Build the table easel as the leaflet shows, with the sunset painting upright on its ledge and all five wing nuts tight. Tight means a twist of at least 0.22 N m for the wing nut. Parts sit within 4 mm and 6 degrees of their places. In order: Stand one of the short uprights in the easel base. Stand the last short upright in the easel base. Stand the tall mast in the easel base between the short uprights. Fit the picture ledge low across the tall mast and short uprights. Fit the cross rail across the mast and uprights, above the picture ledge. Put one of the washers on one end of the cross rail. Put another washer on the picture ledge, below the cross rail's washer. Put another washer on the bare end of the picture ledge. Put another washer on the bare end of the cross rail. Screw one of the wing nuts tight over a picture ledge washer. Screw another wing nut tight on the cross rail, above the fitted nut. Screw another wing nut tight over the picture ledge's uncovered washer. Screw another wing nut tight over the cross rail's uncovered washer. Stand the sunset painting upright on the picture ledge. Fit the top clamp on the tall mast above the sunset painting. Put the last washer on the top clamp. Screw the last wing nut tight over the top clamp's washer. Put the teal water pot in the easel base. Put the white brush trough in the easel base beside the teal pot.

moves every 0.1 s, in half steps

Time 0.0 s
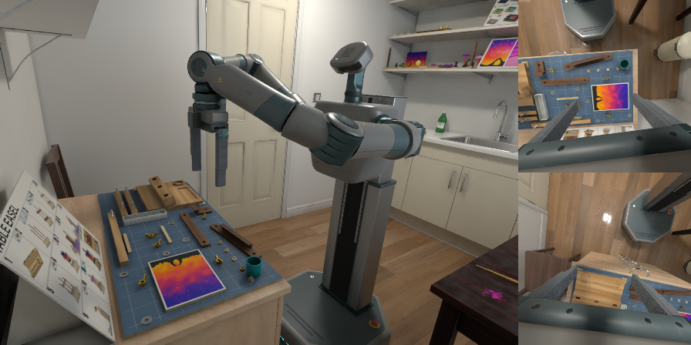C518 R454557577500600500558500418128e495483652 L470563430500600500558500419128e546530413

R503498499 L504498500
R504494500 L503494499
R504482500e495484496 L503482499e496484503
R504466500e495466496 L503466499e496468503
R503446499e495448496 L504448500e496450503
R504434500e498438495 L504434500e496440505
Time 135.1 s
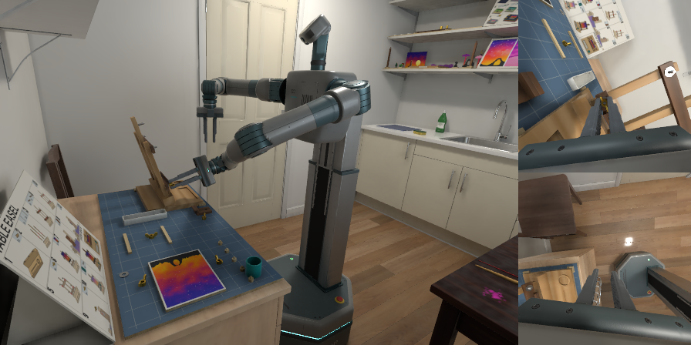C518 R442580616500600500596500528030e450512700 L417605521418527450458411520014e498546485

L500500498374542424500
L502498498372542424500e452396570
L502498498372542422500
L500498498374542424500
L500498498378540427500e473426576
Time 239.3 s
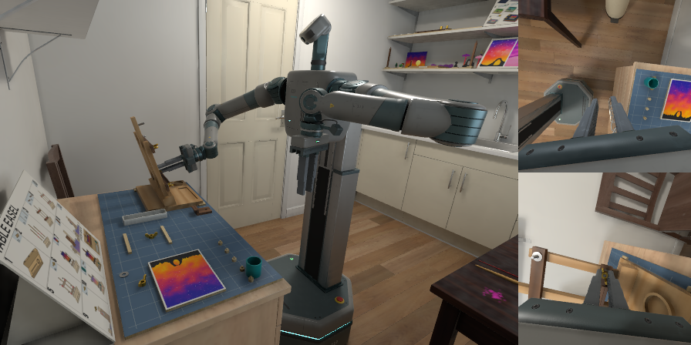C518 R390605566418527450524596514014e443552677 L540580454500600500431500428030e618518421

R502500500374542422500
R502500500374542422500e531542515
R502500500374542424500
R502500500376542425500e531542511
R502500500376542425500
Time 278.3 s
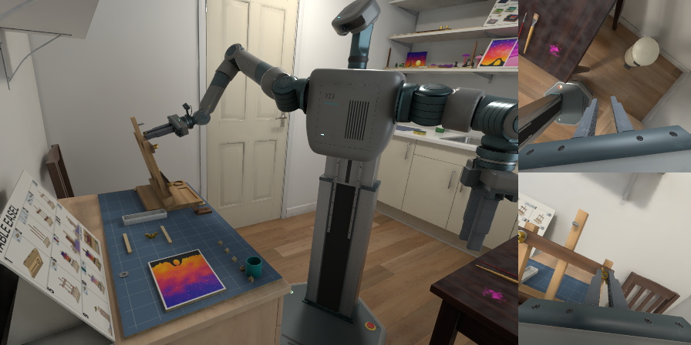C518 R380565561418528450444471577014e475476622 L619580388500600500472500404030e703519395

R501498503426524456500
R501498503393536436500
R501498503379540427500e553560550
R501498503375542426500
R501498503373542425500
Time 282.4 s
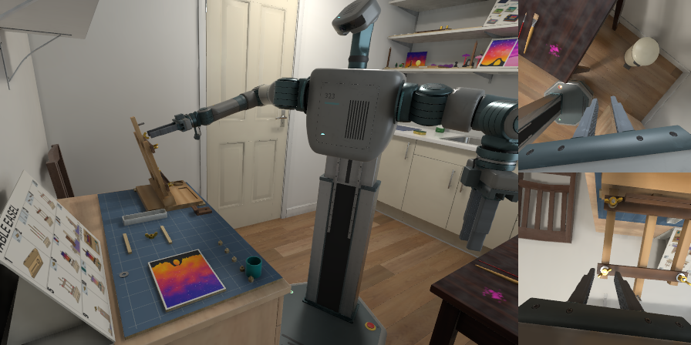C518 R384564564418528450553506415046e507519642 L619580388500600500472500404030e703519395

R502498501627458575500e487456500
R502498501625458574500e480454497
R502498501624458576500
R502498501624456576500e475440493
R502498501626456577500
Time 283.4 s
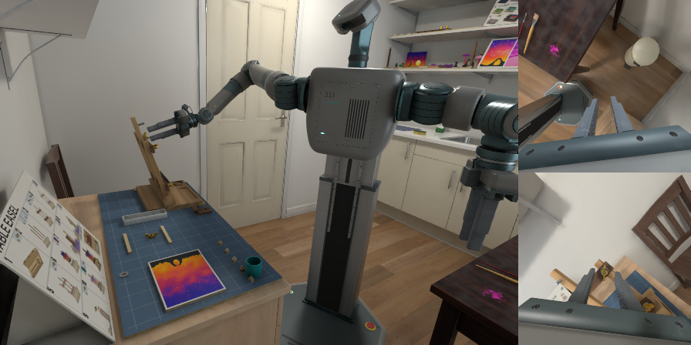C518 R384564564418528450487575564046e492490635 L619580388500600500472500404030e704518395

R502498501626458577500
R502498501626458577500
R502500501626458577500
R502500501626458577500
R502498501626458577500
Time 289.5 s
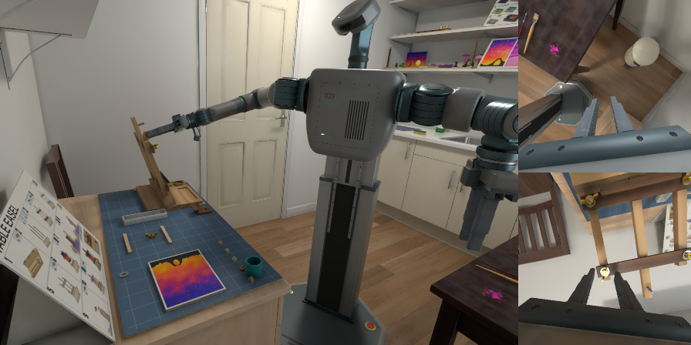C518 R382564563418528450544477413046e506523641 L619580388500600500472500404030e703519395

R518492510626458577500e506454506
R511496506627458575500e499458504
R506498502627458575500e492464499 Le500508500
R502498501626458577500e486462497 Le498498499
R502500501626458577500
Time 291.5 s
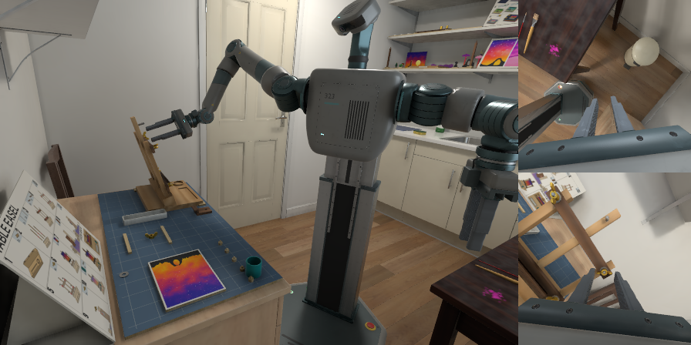C518 R384564563418528450451420536046e476472621 L619580388500600500472500404030e703519395

R487504494626458577500
R480506489626458577500
R477506488623458574500
R482506490591470554500
R489502494553482531500
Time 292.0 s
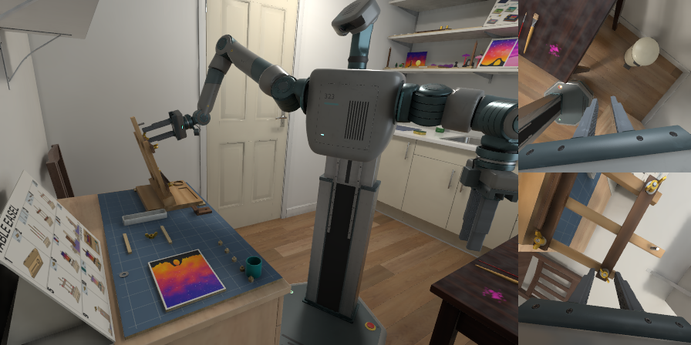C518 R380565561418528450497411455046e466469611 L619580388500600500472500404030e703519395

hold
hold
hold
hold
R502498501500500500460
R502498501500500500460
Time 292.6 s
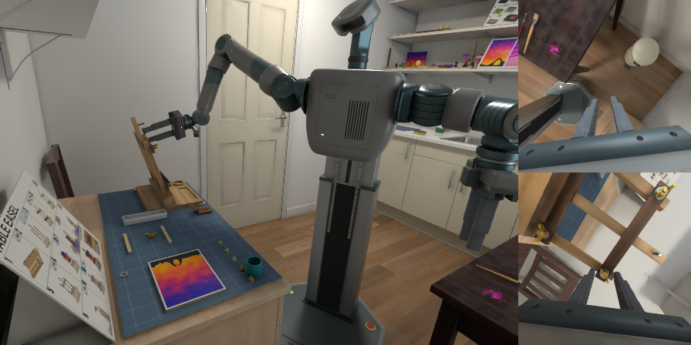C518 R380565561418528450500413450046e465468610 L619580388500600500472500404030e704519395

R504498501499500502460
R503498503499500502482
hold
hold
R502498501482506490500
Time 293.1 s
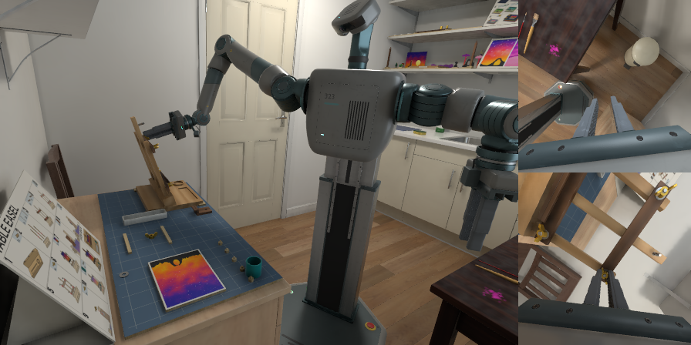C518 R380565561418528450501413451014e465469610 L619580388500600500472500404030e704519395

R502498501446518467500
R502498501411530446500
R501498503388538432500e536526544
R501498503381542428500
R501498503377542426500
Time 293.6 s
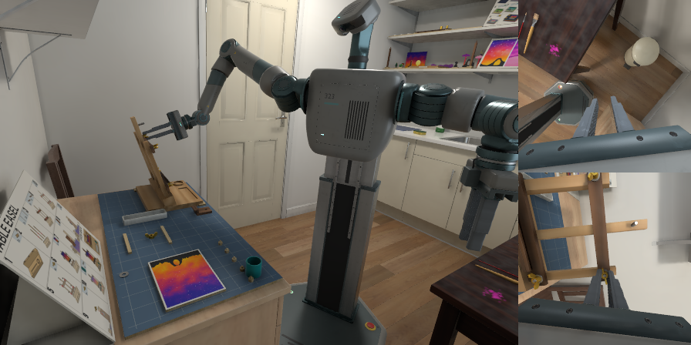C518 R380565561418528450460410516014e470472616 L619580388500600500472500404030e704519395

R501498503377542426500
R502498501377542426500
R501498503377542426500
R502498501377542426500
R501498503377542426500e553558550
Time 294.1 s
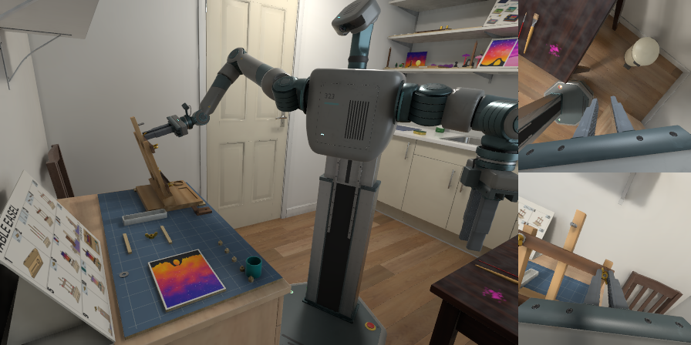C518 R380565561418528450445484582014e478480625 L619580388500600500472500404030e704519395

R503496503377542426500
R503496503377542426500
R503496503377542426500
R501498503377542426500
R501498503379542427500
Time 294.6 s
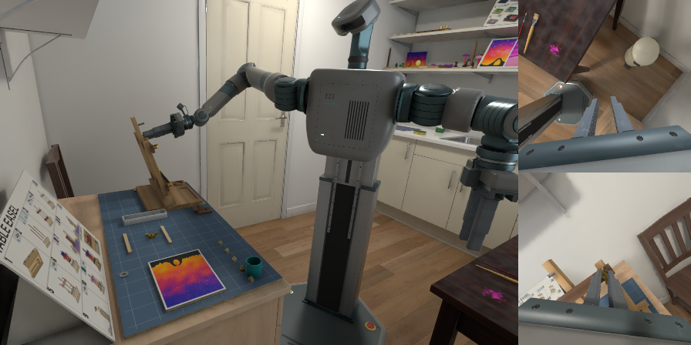C518 R380565561418528450486575565014e489495635 L619580388500600500472500404030e703519395

R501498503379542427500
R501498503379542427500
R501498503377542426500
R501498503377542426500
R501498503379542427500
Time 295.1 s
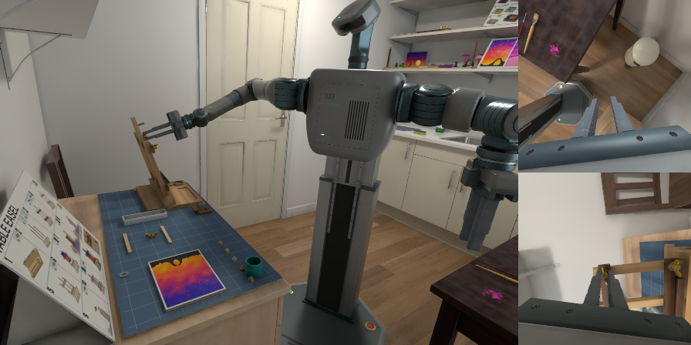C518 R380565561418528450541589482014e498512639 L619580388500600500472500404030e703519395

R501498503379542427500
R501498503379542427500
R501498503379542427500
R501498503379542427500
R501498503379542427500
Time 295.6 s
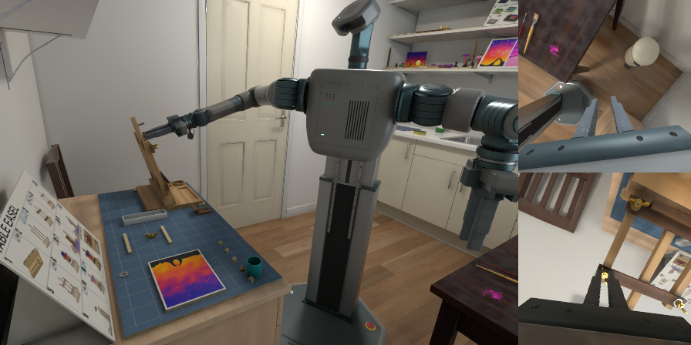C518 R380565561418528450555514418014e502521640 L619580388500600500472500404030e703519395

R501498503379542427500
R501498503379542427500
R502498501397536437500
R502498501431524460500
hold
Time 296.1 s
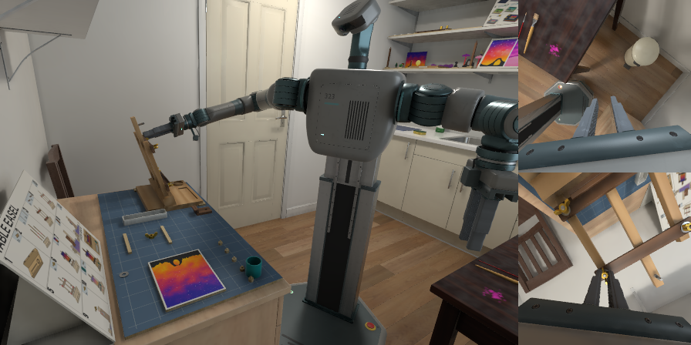C518 R380565561418528450523437426014e504527640 L619580388500600500472500404030e703519395

hold
R501498503498500499500
hold
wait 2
R502498501500500500532
hold
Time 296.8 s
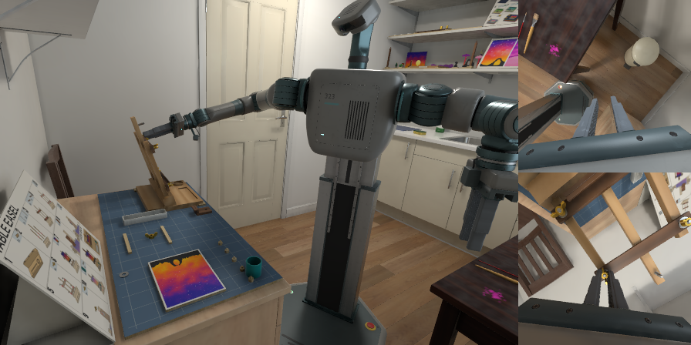C518 R380565561418528450522435427018e504528640 L619580388500600500472500404030e703519395

hold
hold
R502498501505498504500
R505496504537488523500
R510494508575474547500
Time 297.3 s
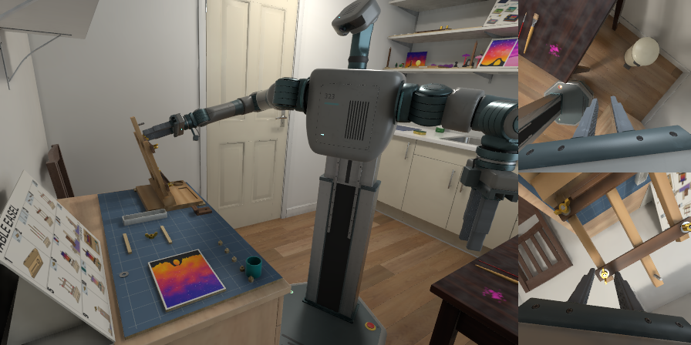C518 R380565561418528450528444422046e504527640 L619580388500600500472500404030e703519395

R519492513607464564500
R525490515621460573500
R523492514625458574500e514454509
R518494510624458576500e503460503
R511496506626456577500e496462501
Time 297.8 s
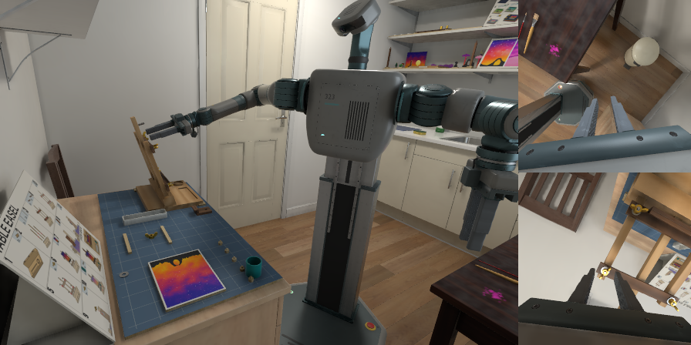C518 R384564563418528450557538427046e506519641 L619580388500600500472500404030e703519395

R506498502626456577500
R502498501626458577500
R502498501624458576500
R502498501624458576500
R502498501626458577500
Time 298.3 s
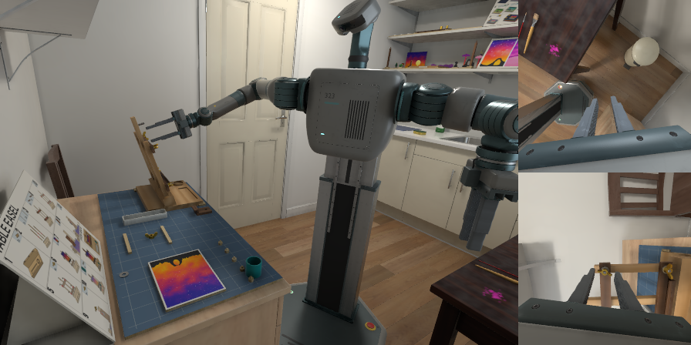C518 R384564563418528450527596508046e504511641 L619580388500600500472500404030e703519395

R502498501626458577500
R502498501626458577500
R502498501624458576500
R501498498624458576500
R500498500626458577500
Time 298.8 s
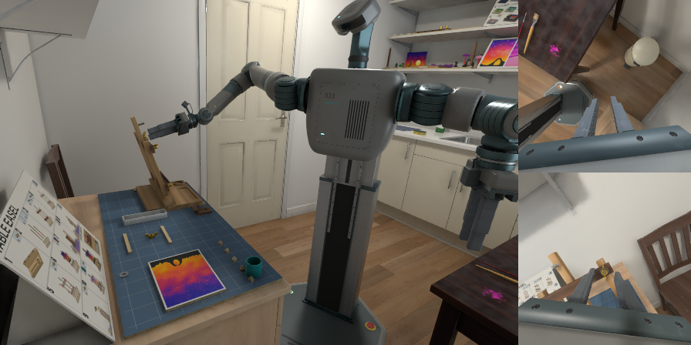C518 R384564563418528450468550580046e494494637 L619580388500600500472500404030e703519395

R500498500626458577500
R502498501626458577500
R502498501626458577500
R502498501626458577500
R502498501626458577500
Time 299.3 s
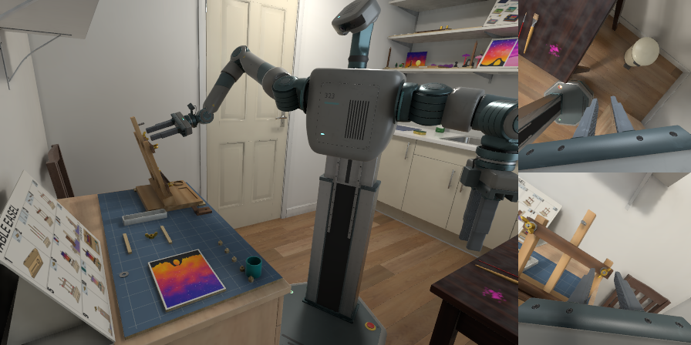C518 R384564563418528450444451566046e481478627 L619580388500600500472500404030e703519395

R502500501626458577500
R502500501626458577500
R494500498626458577500
R487504494627458575500
R480506489627458575500
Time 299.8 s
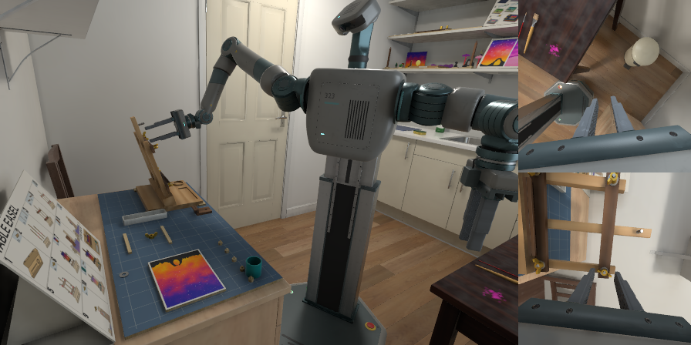C518 R383564562418528450479404481046e471470617 L619580388500600500472500404030e703519395

R477508486623458574500
R482504490591470556500
R491502495552482533500
hold
hold
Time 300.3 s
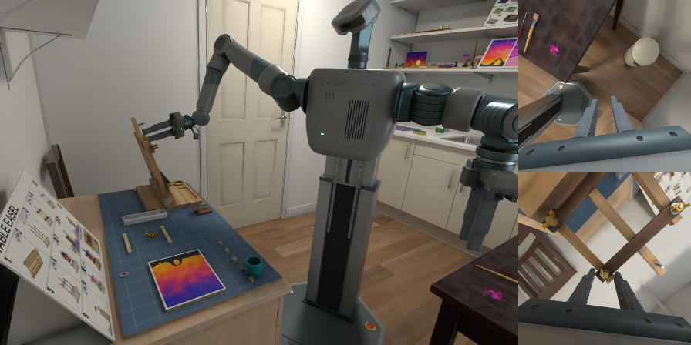C518 R380565561418528450513424436046e464468610 L619580388500600500472500404030e704519395

hold
hold
hold
R502498501500500500460
R502498501500500500460
R502498501500500500460
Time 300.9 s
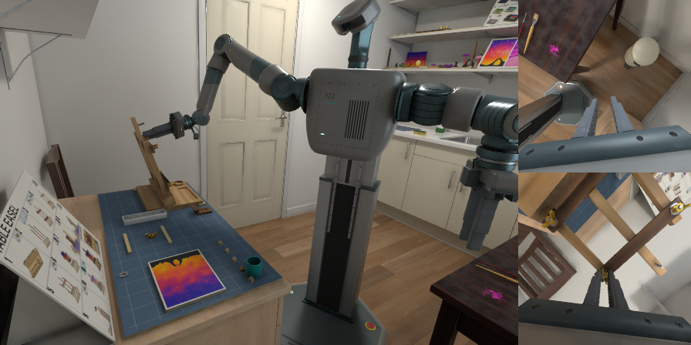C518 R380565561418528450513424436014e464468610 L619580388500600500472500404030e704519395

R501498503500500500485
R501498503494502498500
R501498503465512479500e515510518
R501498503428526456500
R501498503397536437500
R501498503382540430500
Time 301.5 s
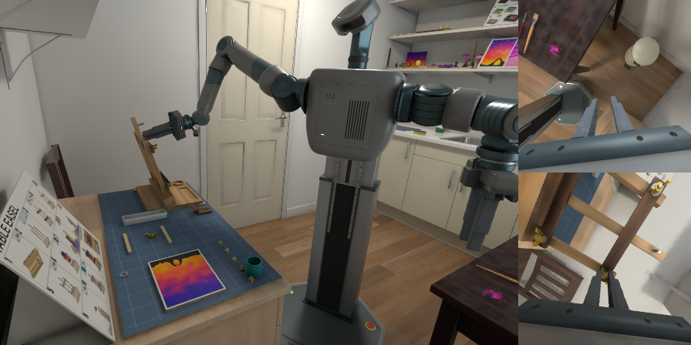C518 R380565561418528450491408462014e467470613 L619580388500600500472500404030e704519395

R501498503379542427500
R502498501377542426500
R501498503377542426500
R501498503377542426500e546546550
R501498503377542426500
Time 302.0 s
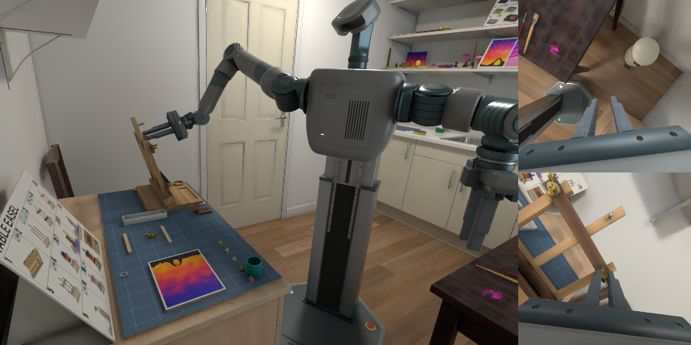C518 R379565561418528450447431549014e475477622 L619580388500600500472500404030e704519395

R501498503377542426500
R501498503377542426500
R501498503377542426500
R501498503377542426500
R501498503377542426500
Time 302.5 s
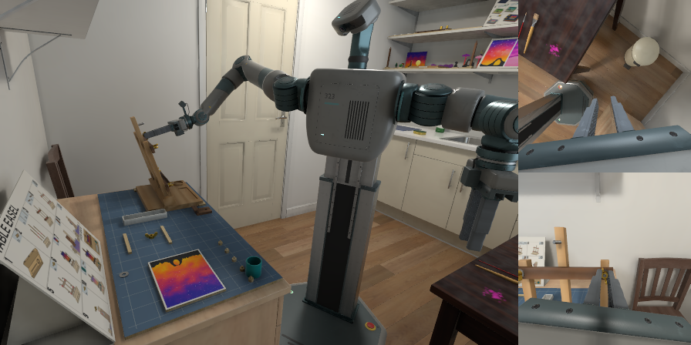C518 R379565561418528450456524586014e485489632 L619580388500600500472500404030e703519395

R501498503377542426500
R501498503377542426500
R501498503377542426500
R501498503377542426500
R502498501379542427500
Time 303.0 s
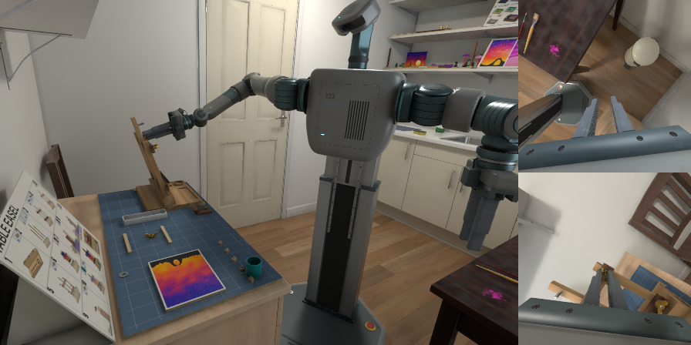C518 R379565561418528450510593536014e496508639 L619580388500600500472500404030e703519395

R502498501379542427500
R502498501379542427500
R502498501379542427500
R502498501379542427500
R502498501377540426500
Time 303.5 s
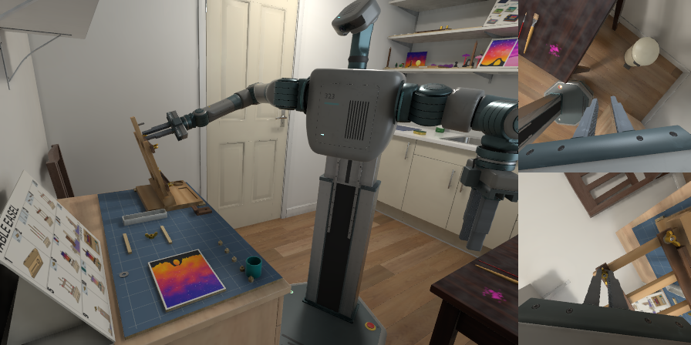C518 R379565560418528450553568449014e500518640 L619580388500600500472500404030e703519395

R502498501377540426500
R501498503377540426500
R501498503379540427500
R502498501382540430500
R502498501412530447500
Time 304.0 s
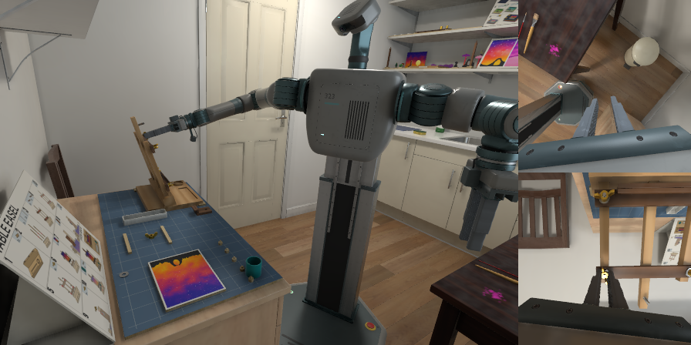C518 R379565560418528450544475414014e503525640 L619580388500600500472500404030e703519395

hold
hold
hold
hold
R502498501496500499515
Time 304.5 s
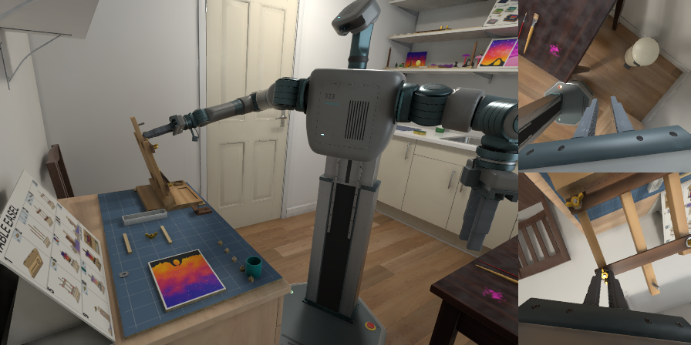C518 R379565560418528450533453418014e503527640 L619580388500600500472500404030e703519395

R502498501496500499511
hold
R501498503
hold
R514494509 L493498502
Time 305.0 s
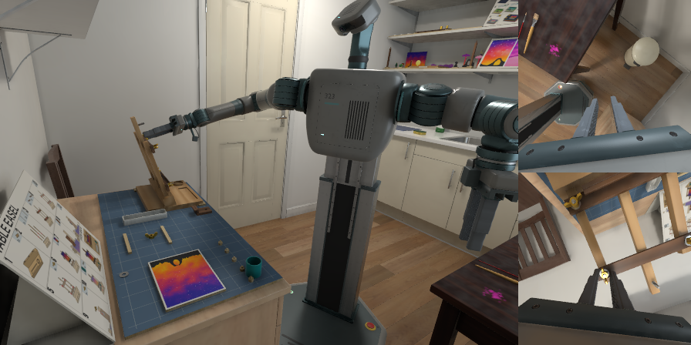C518 R379565560418528450533451419025e504527640 L619580388500600500472500404030e703519395

R528490516 L482496504
R550488521505500491500 L454502510
R564490518513500481500 L430510514
R570498499525498470500 L416516518
R569510473533496465500 L414518517499500502500e411526444
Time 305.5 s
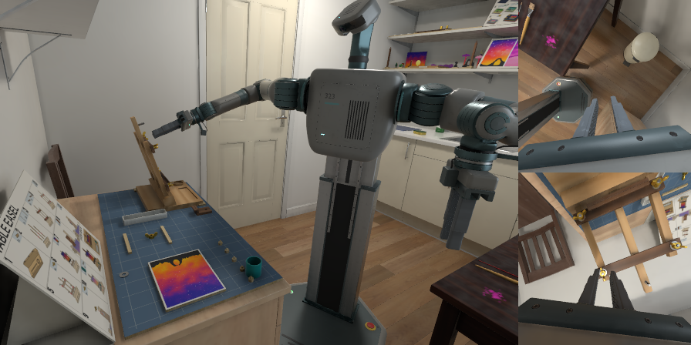C518 R390564563421540453528455415025e508513642 L608582391500600500472500404030e694523387

R567518453539492460500e431310462 L418518516e418522451
R566526438545488460500e408322441 L418518516499500504500
R566530425550482460500e391340423 L416518518499500504500
R566532413553476461505e377364407 L413518519498500506500
R567536396556468460500e364404398 L402522521496500505500
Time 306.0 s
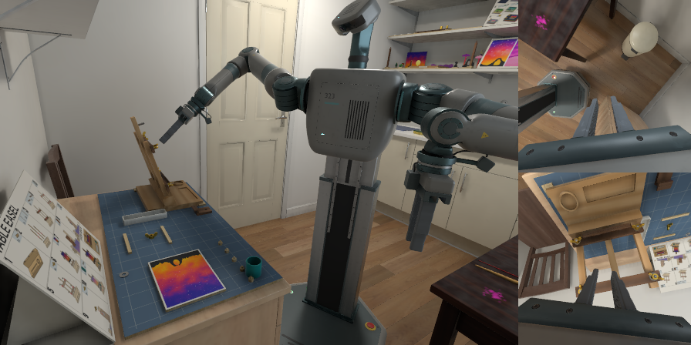C518 R403569549441573465528478407030e490477631 L591586394498600499472499404030e676527378

R570540380559460457500e350452394 L390524524496502507500
R572542368560452455500e336494387 L381526527496504507500
R573542362556448454500e329536380 L376526529496508507500
R567538365547448457500e337574383 L380526531496510507500
R562532369539452460500e349614391 L385524528496512507500
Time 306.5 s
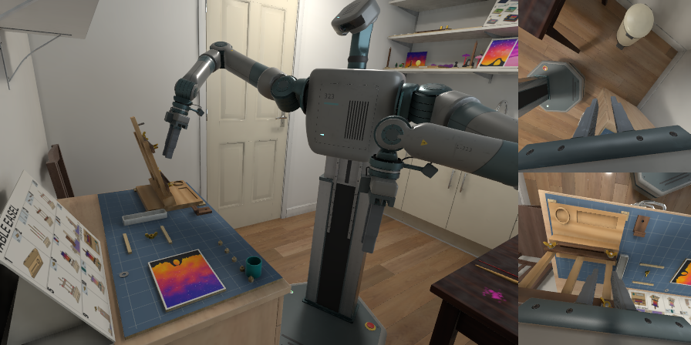C518 R416578522476596486555501416030e458475608 L566591399495600496468495405030e651535372

R556526380531454464500e368648398 L396520526496512507500
R548522390526458469500 L405518525496514507500
R543520399520460471500 L414518523496514507500
R539520399518462472500e420704382 L414516521496514507500
R539520393515460474500e436702360 L410518522496516505500
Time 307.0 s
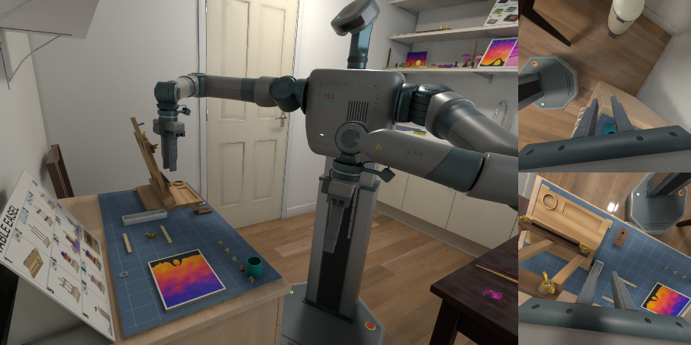C518 R425583500501600500577499436030e435509587 L546595404491599494460491409030e630539371

R538522384515458474500e448680336 L403518524496516505500
R538524371513454473500e462658314 L394522527494520506500
R541528362512450472500e472614304 L385524528493522508500
R542528352508448471500e479564309 L380524531491524508500
R541528349505448474500e484518317 L377522532491526508500
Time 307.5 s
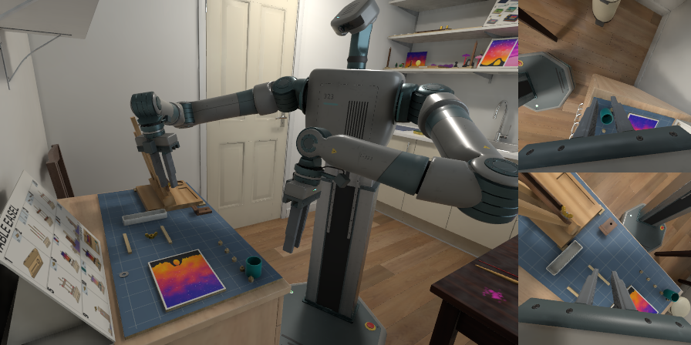C518 R432589472520597511592485465030e427539552 L523601409486599491447485416030e610542375

R537528348499448478500e489482329 L376522534491528508500
R533530347493448485500e501484337 L376522534489528507500
R529534347489448490500e514496342 L376522534490528505500
R527536347486450493500 L374522535490530505500
R527540347486450493500 L374522535490530505500
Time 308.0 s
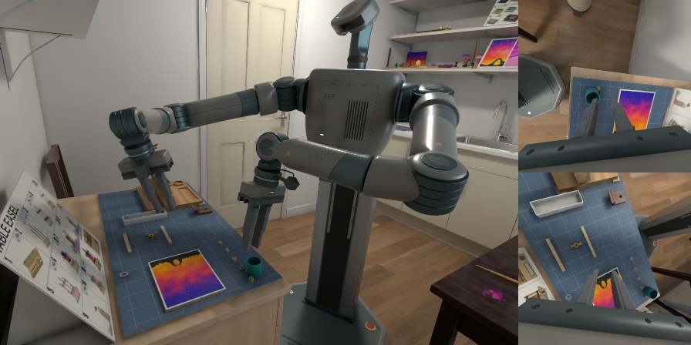C518 R438596441526595516596474501030e427538518 L497606416482598489432479430030e587543383

R525542346483448494500 L374522535487532506500
R525546348483448494500 L383520534487532506500
R523552353483448494500 L392518531487530506500
R520558374483450494500 L411516525490526505500
R515558400485456495500 L432514519492520504500
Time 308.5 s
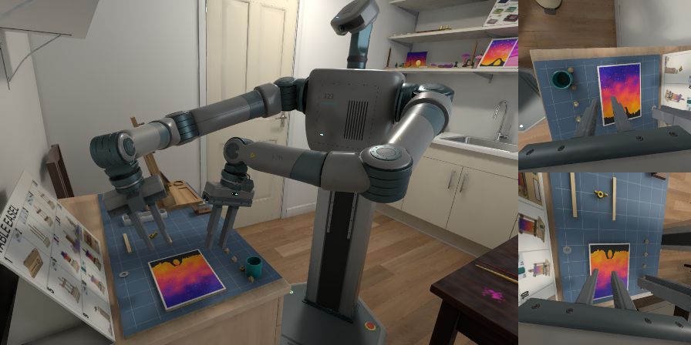C518 R442606411526595516587469539030e439541487 L474610422477596485420473447030e568543395

R509556437488468498500 L458516511
R504548470492482499500 L480518508
R501532492 L497514503499502502500
R500518500497498501500
hold
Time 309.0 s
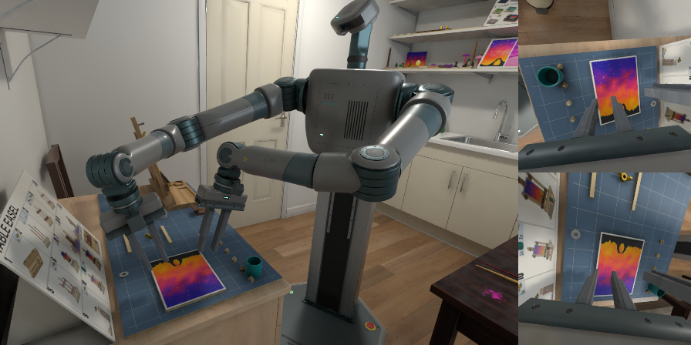C518 R443613405526595515582470549030e446543478 L470613423476596485418471451030e565544398

R502500501
L502498501
hold
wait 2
R504496501 L506498500
R506496502
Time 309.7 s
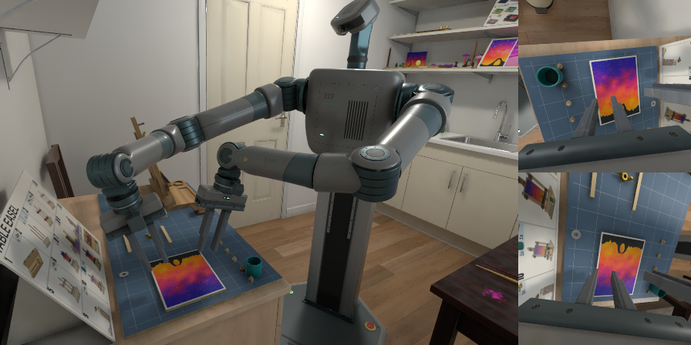C518 R443614405525596515582471549030e446543478 L470613423475596485418471450030e565544398

hold
hold
hold
R504510501 L504510499
R504524501 L507526498
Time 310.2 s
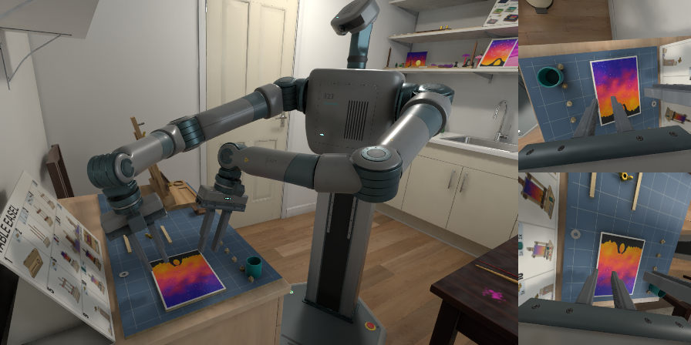C518 R443614405525596515582471549030e446544478 L471614423475596485418471450030e565545398

R506542502 L509544499497500501500
R503552503 L507552498
R503552503 L506552500e504524508
R503546503e515514486 L504546499
R502532501499500502500 L502534501
